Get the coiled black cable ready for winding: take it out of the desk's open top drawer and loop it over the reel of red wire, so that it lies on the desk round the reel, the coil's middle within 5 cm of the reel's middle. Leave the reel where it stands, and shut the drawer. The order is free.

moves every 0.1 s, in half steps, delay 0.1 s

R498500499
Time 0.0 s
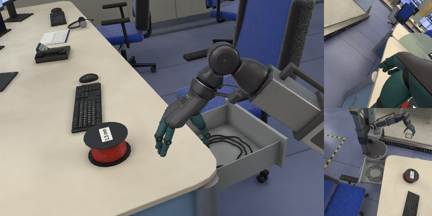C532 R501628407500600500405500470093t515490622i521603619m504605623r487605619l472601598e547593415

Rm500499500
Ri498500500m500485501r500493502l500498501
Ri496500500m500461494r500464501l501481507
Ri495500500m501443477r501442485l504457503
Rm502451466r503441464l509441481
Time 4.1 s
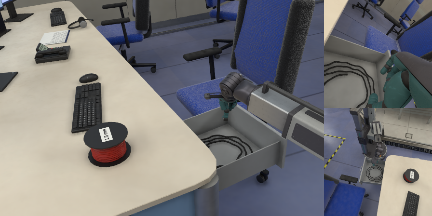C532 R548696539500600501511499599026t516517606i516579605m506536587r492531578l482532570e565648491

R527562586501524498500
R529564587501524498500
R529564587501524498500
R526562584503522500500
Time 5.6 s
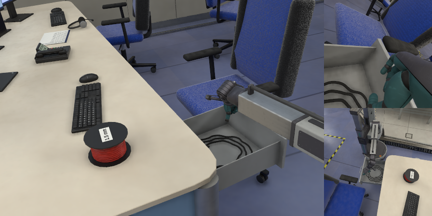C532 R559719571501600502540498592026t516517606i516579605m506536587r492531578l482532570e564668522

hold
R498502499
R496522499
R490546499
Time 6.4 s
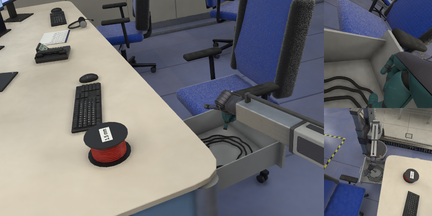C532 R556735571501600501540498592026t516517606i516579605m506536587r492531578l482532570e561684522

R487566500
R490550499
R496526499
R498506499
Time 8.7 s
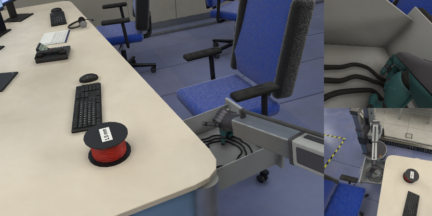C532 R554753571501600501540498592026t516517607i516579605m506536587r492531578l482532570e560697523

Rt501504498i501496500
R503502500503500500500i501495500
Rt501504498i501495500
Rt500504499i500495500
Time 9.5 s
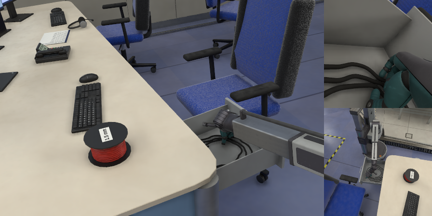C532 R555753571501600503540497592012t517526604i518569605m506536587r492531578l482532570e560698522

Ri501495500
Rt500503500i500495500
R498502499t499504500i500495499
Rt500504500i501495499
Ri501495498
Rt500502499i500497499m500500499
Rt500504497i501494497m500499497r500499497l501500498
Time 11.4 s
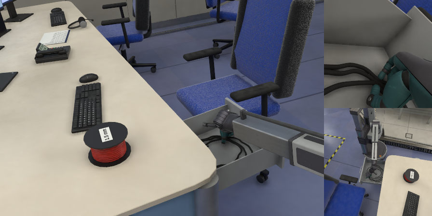C532 R555753571501600503540497592000t519532604i518563605m507532572r492528566l483531558e560698522

R498494499t501524484i506475481m500500498r500501498
R498480496501500498500
R498462493504498498500i506475480r499501498
R496446492504496498500t501524484
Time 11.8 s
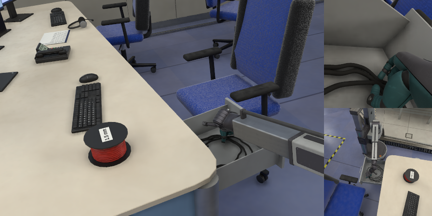C532 R555750571502600504539495592000t519533604i518563605m507532570r492529565l483531557e560695521

R496436492504496498500
R495432491504496498500
R494430495507494498500
R490430502510490498500
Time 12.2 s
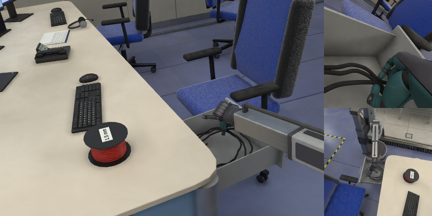C532 R554736570503600508535491593000t520533604i518563605m507532570r492529564l483531557e560684518

R484428513515486497500t501524484
R478426523518480497500
R473424532521476497500
R472424537524476496500
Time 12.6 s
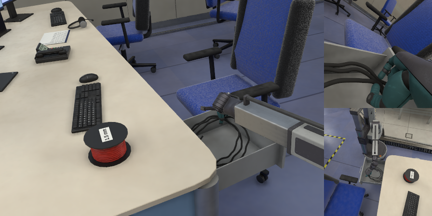C532 R550721575503598521522479595000t521534603i518564606m507532570r492529564l483531557e560675517

R472424539527474496500
R471430541527474496500i507474479
R466440544525474498500t500522486
R460458548524472499500t500521488
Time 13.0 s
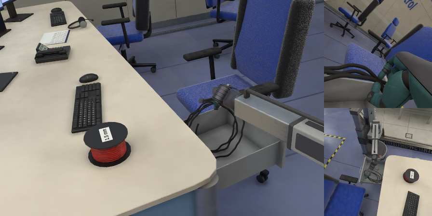C532 R543706585501592538504462592000t520539599i518562606m507532570r492529564l483531557e560669519

R453476552524472502500t501517492i507475479
R451496555524474502500
R452508554523474504500t501516493i507474478
R456514549519478505500t501516492i507473476
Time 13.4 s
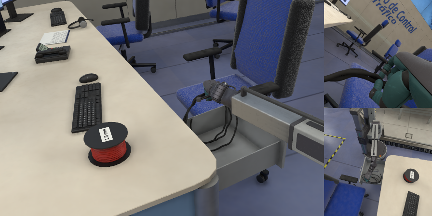C532 R533704597491585553486447583000t520542598i518562607m507532570r492529564l483531557e558674527

R464516540515482504500
R474520531510488503500t501516491i507473475
R482520524509492502500
R486522522506494502500
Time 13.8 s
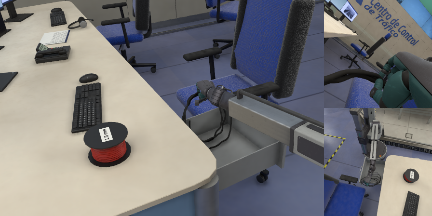C532 R527708605484580558479440577000t520544598i518562607m507532570r492529564l483531557e557681534

R491518516504496501500
R495508509i507472474
R497500500502500501500
hold
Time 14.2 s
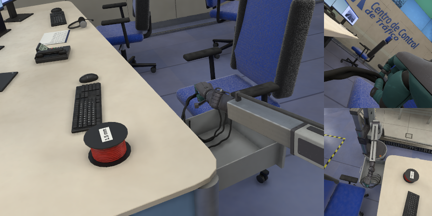C532 R525710607482578560478438575000t520544598i518562607m507532570r492529564l483531557e557685536

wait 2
Rt501513494i506476482
Rt500506504i502484495m500501502r500500499
Rt499486519i499508512m500500503r500500503l500500502
Rt498460524i497536514m500502511r500501505l500501504
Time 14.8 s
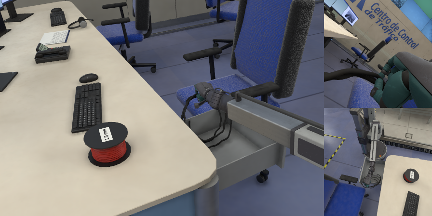C532 R525710607482578560478438575000t520544601i518559609m507533571r492529564l483531557e557685536

Rt495449518i498539507m500503513r500500508l500499508
Rt499464506m499504512r499502510l500501511
Rt499481499i500513497
Rt500486497l500501505
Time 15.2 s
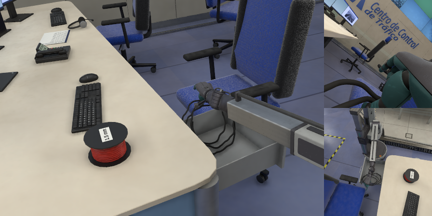C532 R525710607482578560478438575055t517498623i515599620m506536585r491530575l482531567e557685536

Rt497487497m500500501r500501501
Rt498489497l500501502
hold
hold
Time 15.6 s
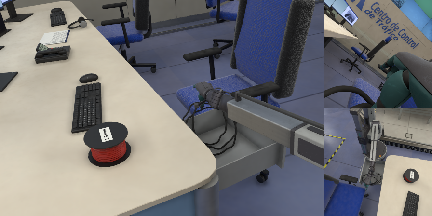C532 R525710607482578560478438575067t514487621i515603619m506536587r491532578l482532570e557685536

Rl500500501
Rt500498500
R497496503503500500500t501498500
R495490509506500502500t501499500
R493486515509500502500t501500500
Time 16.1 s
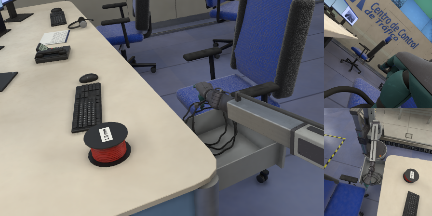C532 R525710608482578560478437574069t514486621i515603619m506536587r491532578l482532570e557685537

R493484518509500502500t501502500
R492482519510500503500
R491482516510500503500t501503501
R493486512509500502500t501503501
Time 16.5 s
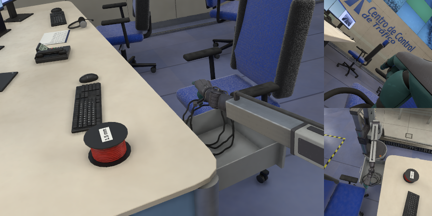C532 R523707612480573565480432570068t515487621i515603619m506536587r491532578l482532570e556685540

Rt500503501
Rt500503501
Rt500503500
hold
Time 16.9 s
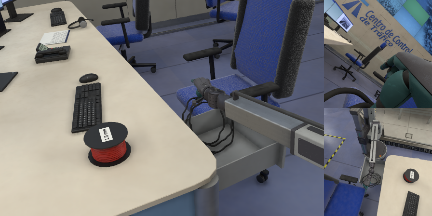C532 R523705613480571567480430569066t515488622i515603619m506536587r491532578l482532570e555685540

R498494499
R501486496t500502501
R501480493
R501476493t499502501
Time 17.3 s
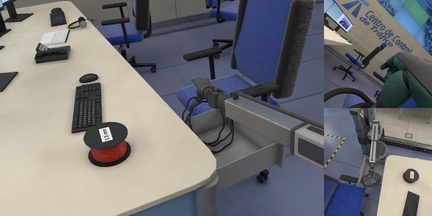C532 R523704613480571567480430569064t515490622i515603619m506536587r491532578l482532570e556683540

R501478493
R502478494
R502484494
R501490496
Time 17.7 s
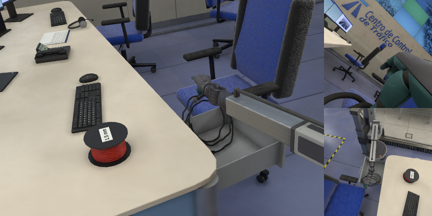C532 R524700612480571567480430568065t515490622i515603619m506536587r491532578l482532570e556680539

hold
hold
hold
R503500487496500499500t500502500
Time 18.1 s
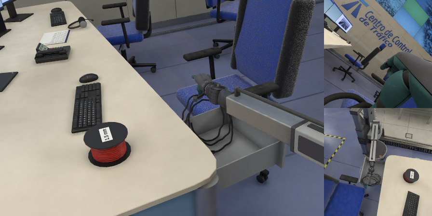C532 R524699611480571567480430568065t515490622i515603619m506536587r491532578l482532570e556680538

R511504475491500498500
R513510472490500497500
R511516478490500497500
R506522484490500497500
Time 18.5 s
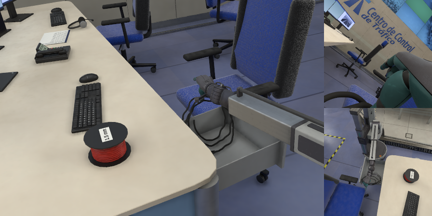C532 R526702607481576562479435573063t515492622i515603619m506536587r491532578l482532570e558679535

R503526490493500496500t500499500
R502528494494500498500t500498500
R500528497496500499500
R498526499496500499500
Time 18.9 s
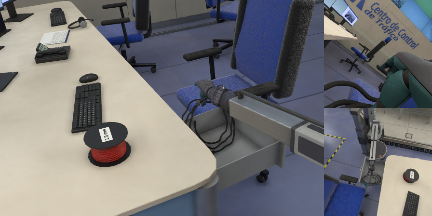C532 R527708605482579559478439576065t515490622i515603619m506536587r491532578l482532570e559682535

R496522502
R497518503498500499500
R497516503498500499500
R499510502
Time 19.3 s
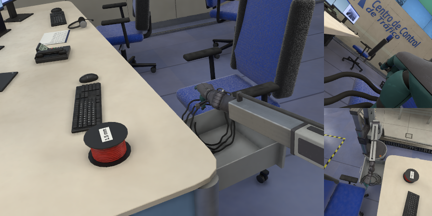C532 R527712606483580557478440577065t515490622i515603619m506536587r491532578l482532570e558685536

hold
hold
hold
Ri506487504m500494489r500495491l502497494
Ri506481505
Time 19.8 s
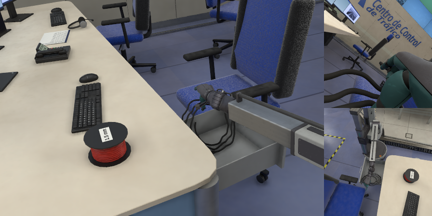C532 R527713606483580557478440577062t515490622i517600620m506534584r491531576l482531569e558686536

Ri506486503m499494490r500496492
Ri503480501
Ri501480500r500499497l501500500
Ri499480499m500500499
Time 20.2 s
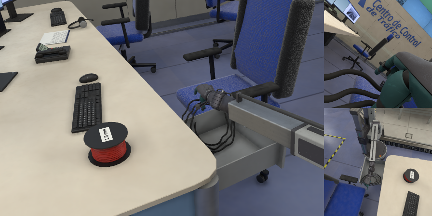C532 R527713606483580557478440577046t515490622i523574624m505529575r492527570l482529563e558686536

Ri498482497
Ri498481495
Ri499485495
Ri500491497
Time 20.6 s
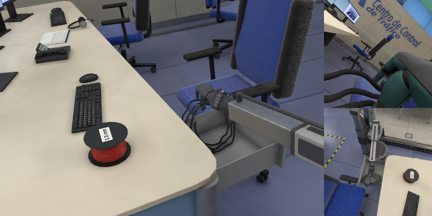C532 R527713606483580557478440577035t515490622i521550619m505529574r492527570l482529563e558686536

hold
hold
Rt502507500
Rt503518501
Rt503525503
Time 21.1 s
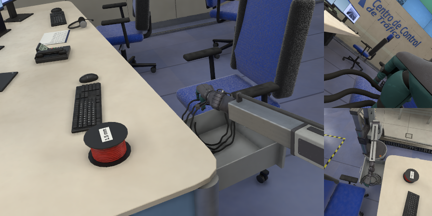C532 R527713606483580557478440577029t516494622i521547618m505529574r492527570l482529563e558686536

Rt504541500
Rt505543494
Rt505540488
hold
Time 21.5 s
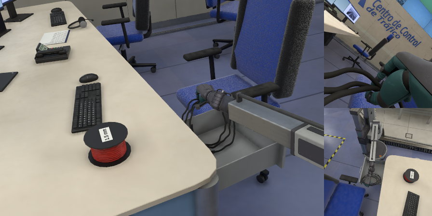C532 R527713606483580557478440577000t521537622i521548618m505529574r492527570l482529563e558686536

hold
hold
hold
Rm500500509r500500508
Rm501501510
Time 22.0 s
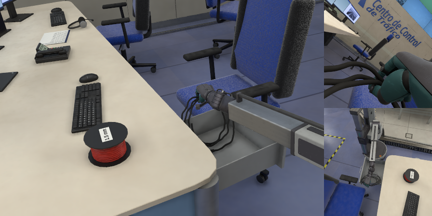C532 R527713606483580557478440577000t522541621i521552620m505529576r492526572l483529563e558686536

Rm501502510r500500508
Rm500502509r500500506
Rm500501508
Rm500501508
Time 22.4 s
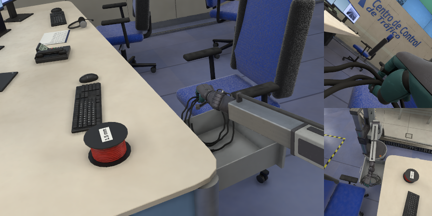C532 R527713606483580557478440577000t522542621i521552620m506529584r492526582l483529564e558686536

Rm500502508
hold
R498498499
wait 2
R503480490497498500500
R507460482496498499500
R512440473496496499500
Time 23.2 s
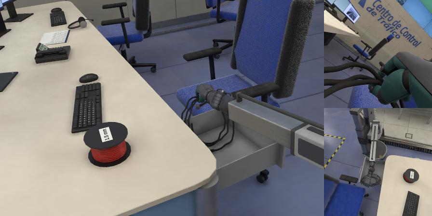C532 R527711605483581556477441578000t522542621i521552620m506528586r492526582l483529564e559682535

R514428468494494498500
R518418463494494498500
R517414462494494498500
R518410460494490498500
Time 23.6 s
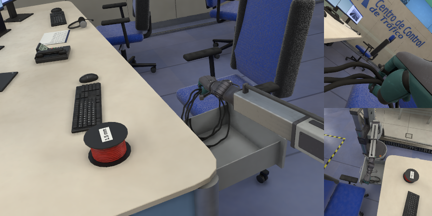C532 R531695599482583553474444579000t522542621i521552620m506529588r492526582l483529564e564666529

R518410460493486496500
R522404458493482496500
R522398458491478495500
R522392456491476495500
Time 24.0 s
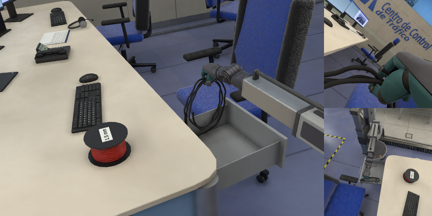C532 R535676590479586547464449578000t522542621i521552620m506529589r492526582l483529564e573646524

R520394454493476496500
R520396454493476496500
R514398455491476495500
R503398450491476495500
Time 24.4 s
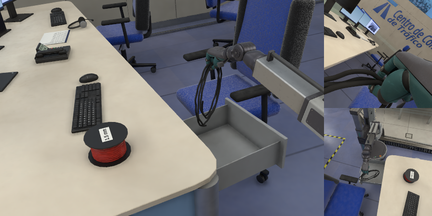C532 R539655580475589538449455573000t521542621i522552620m506530590r492526582l483529564e581625521

R491400445491478495500
R476406441491478495500
R462414439491478495500
R448422438494480495500
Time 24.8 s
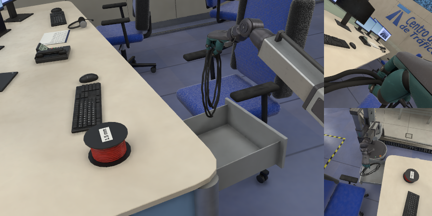C532 R536635569473592529436461566000t521542621i522552620m506530590r492526582l483529564e580606517

R438430437494482495500
R429438435494484495500
R426444433494484495500
R424452429494486495500
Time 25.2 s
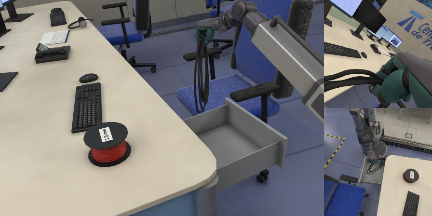C532 R523621555473594522427466559000t521542621i522552620m506530590r492526582l483529564e569593511

R425460424494488495500
R426466420495488493500
R428474418495488493500
R429482417494492492500
